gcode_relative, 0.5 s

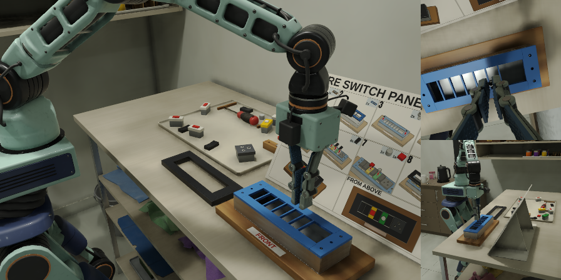R 401 -510 119, 0 1 -100, 0 -100 -1, 8. Base. Camera -70 -933 545, 49 76 -44, 82 -56 -6

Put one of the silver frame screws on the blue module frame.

G91 G1 X-6.0 Y-70.6 Z-11.4 A0.0 B0.0 C-0.2 S6.5
